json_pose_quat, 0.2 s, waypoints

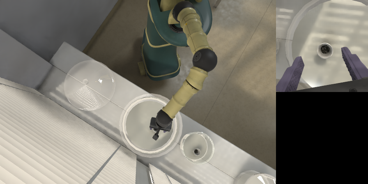R 640 -271 240, 25 -12 -96, -42 -91 0, 69. Camera 590 -378 1408, -16 4 -99, 23 97 0
{"arm": {"position": [0.640, -0.271, 0.240], "rotation": [0.030, 0.966, -0.215, 0.138], "gripper": 0.069}}

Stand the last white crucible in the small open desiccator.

{"arm": {"position": [0.639, -0.273, 0.208], "rotation": [0.033, 0.966, -0.216, 0.136], "gripper": 0.071}}
